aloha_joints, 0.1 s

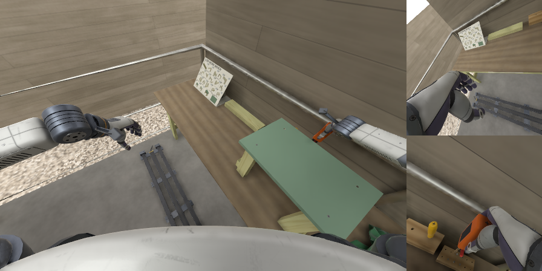R joints 55 75 -76 79 33 -47 93, 575 -631 295, 24 -5 -97, 55 -82 18, 37, tips 10 11 127, 20 63 127, -3 64 134, -10 41 57, -22 41 52. L joints 62 82 -67 135 59 -61 44, 439 273 416, 0 0 -100, -96 27 0, 54, tips 15 -13 125, 21 -81 126, 4 -82 125, -13 -81 122, -27 -84 109. Torso joints 901. Base. Head 0 52. Camera 126 -1 845, 62 0 -79, 0 -100 0
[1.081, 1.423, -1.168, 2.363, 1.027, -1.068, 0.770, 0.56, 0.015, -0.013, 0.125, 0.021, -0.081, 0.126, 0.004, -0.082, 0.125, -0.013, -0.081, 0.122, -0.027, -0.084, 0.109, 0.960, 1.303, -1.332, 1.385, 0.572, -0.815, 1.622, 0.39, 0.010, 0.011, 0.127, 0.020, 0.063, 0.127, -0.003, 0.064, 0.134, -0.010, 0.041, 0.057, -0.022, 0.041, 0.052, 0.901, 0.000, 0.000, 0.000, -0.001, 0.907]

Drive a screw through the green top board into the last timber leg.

[1.080, 1.424, -1.169, 2.363, 1.026, -1.067, 0.770, 0.56, 0.016, -0.012, 0.125, 0.022, -0.081, 0.126, 0.004, -0.082, 0.125, -0.013, -0.081, 0.122, -0.027, -0.084, 0.109, 0.936, 1.284, -1.336, 1.364, 0.547, -0.796, 1.652, 0.23, 0.012, 0.038, 0.126, 0.020, 0.048, 0.122, 0.001, 0.048, 0.129, -0.011, 0.041, 0.058, -0.021, 0.041, 0.052, 0.901, 0.000, 0.000, 0.000, -0.003, 0.907]
